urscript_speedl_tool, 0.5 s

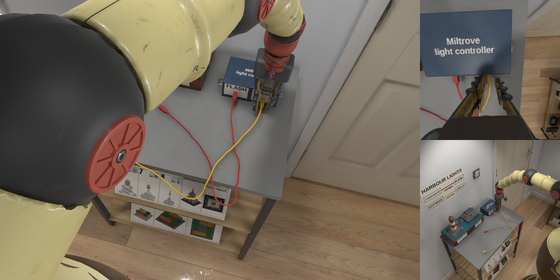R 178 742 584, 0 100 0, 97 0 -24, 24. Base. Camera 789, 3 85 52, 100 -3 0

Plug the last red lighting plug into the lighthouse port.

speedl(in_tool([-0.064, -0.067, -0.061, -0.01, 0.00, -0.27]), a=5)
rq_move(170)
set_base([0.000, 0.000, 0.000])
